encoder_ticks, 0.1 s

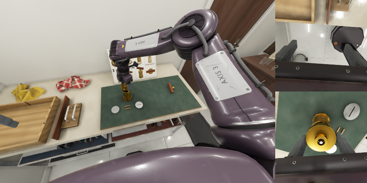R joints 113 0 -130 70 -59 35 -137, 570 -22 158, 0 0 -100, -89 -46 0, 66. L joints 16 123 -12 113 -83 31 107, 341 472 292, 0 0 -100, 0 -100 0, 110. Torso joints 806. Base. Head -12 51. Camera 130 -13 634, 61 -13 -78, -21 -98 0
3338,2052,571,2842,1374,2448,493,66,2236,3442,1909,3332,1103,2402,3261,110,806,0,0,2048,1913,2628

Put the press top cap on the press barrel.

3333,2052,569,2842,1378,2443,493,56,2236,3442,1909,3332,1103,2402,3261,110,806,0,0,2048,1914,2628
